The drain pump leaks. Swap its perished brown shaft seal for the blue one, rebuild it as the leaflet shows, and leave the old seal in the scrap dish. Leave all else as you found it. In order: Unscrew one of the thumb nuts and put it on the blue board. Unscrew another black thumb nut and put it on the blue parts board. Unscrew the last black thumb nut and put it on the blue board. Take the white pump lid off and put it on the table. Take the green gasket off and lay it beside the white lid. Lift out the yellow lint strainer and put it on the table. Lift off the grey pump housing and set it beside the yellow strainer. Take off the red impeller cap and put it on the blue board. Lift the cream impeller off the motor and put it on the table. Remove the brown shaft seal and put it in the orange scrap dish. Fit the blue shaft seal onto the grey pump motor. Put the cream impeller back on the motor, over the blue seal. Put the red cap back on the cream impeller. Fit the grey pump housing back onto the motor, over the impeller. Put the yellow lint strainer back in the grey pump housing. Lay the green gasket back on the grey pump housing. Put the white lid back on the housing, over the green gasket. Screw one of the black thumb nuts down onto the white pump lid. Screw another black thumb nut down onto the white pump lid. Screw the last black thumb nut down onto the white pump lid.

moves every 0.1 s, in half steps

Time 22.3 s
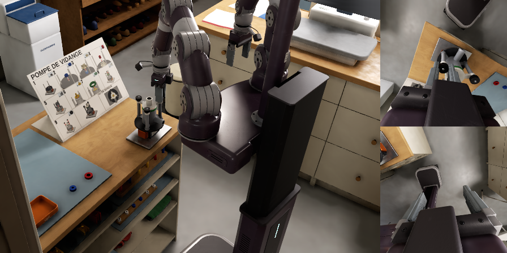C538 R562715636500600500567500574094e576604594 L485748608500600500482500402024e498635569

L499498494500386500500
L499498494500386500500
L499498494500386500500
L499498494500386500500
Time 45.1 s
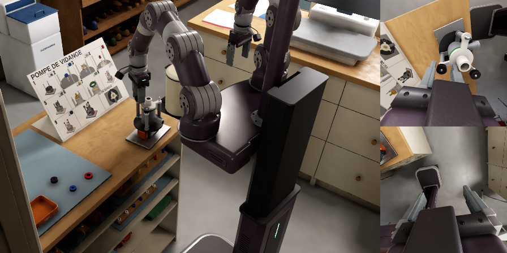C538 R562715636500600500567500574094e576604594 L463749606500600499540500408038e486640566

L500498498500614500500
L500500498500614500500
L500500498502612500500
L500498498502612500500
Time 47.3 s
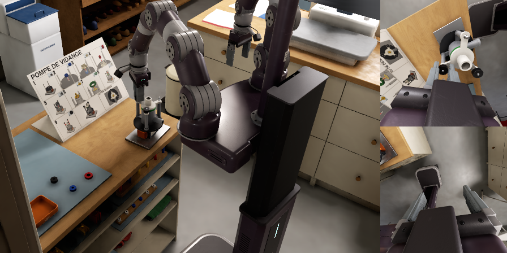C538 R562715636500600500567500574094e576604594 L463749607499600500541500409024e486639566

L501498488500386498500
L503498488500384498500
L503500488498384498500
L505500489498386498500
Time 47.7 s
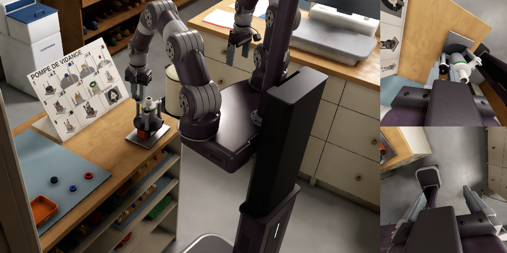C538 R561715636500600500567500574094e576604594 L462748608499600501598502479024e486639565

L508502487498386496500
L508502487498386496500
L509502489496386496500
L509502489499384494500
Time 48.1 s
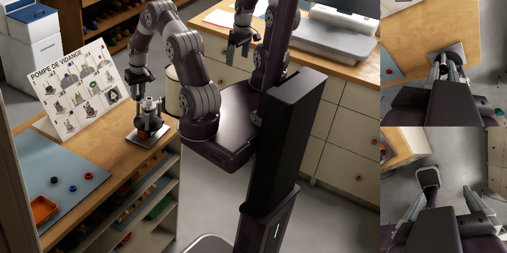C538 R561715636500600500567500574094e576604594 L462748607498600501582501558024e486639565

L509504491498384496500
L511504491498386496500
L511504493498386496500
L513504495498386496500
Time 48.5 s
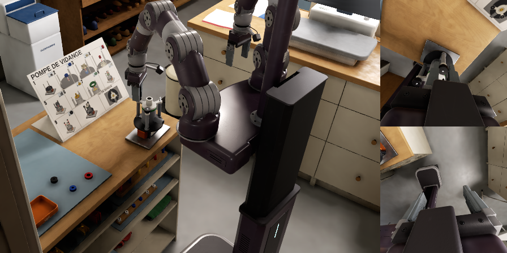C538 R561715635500600500567500574094e576604594 L461748606499600501512499599024e486639565

L512504497498384498500
L514504498498384498500
L514502498500386498500
L514502500500386498500
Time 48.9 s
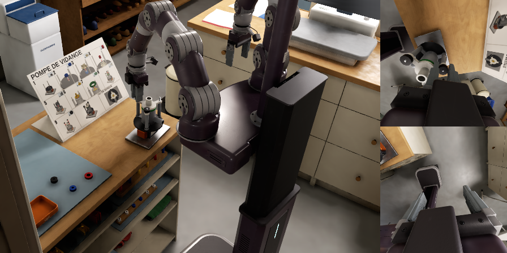C538 R561715635500600500567500574094e576604594 L461748606499600501435499576024e486639565

L512502499500386498500
L512502501500386498500
L510502501500386498500
L510502501500394498515
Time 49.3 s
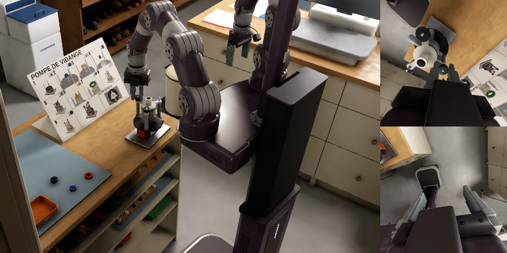C538 R561715635500600500567500574094e576604594 L462748606500600500400500503024e486639565

L510500499500432500514
hold
hold
L498500498500506500500
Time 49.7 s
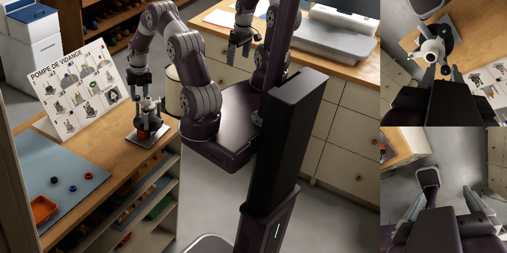C538 R562715636500600500567500574094e576604594 L463748606499600500404499473038e486639565

L500500498500546500500
L500498498500588500500
L502498498500608500500
L502498496500612498500
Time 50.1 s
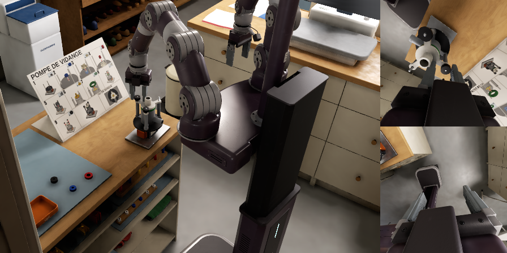C538 R561715636500600500567500574094e576604594 L463748606499600500403499525038e486640565

L502498496500614498500
L504498496500614500500
L504498498500612500500
L504498498500612500500
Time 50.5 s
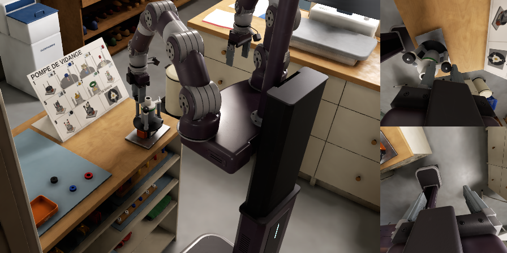C538 R561715636500600500567500574094e576604594 L463748606499600500445500584038e486639565

L500498498500612500500
L498498498500612500500
L498498498500612500500
L500498496498612500500
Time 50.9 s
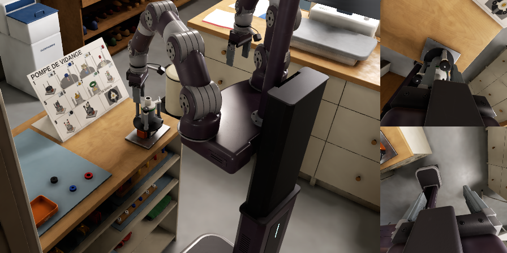C538 R562715636500600500567500574094e576604594 L463748606500600500524500597038e486639565

L500498496498614500500
L500498498500614500500
L500498498500612500500
L500498498500612500500
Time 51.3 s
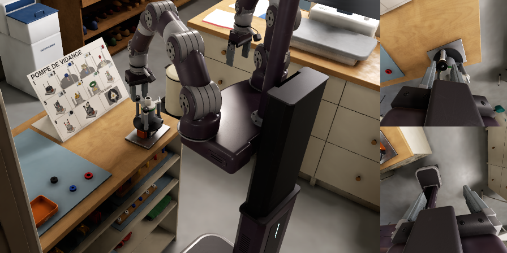C538 R562715636500600500567500574094e576604594 L463748606500600500592500538038e486640565

L500500498500612500500
L500500498500612500500
L500498496500612500500
L502498496500612500500
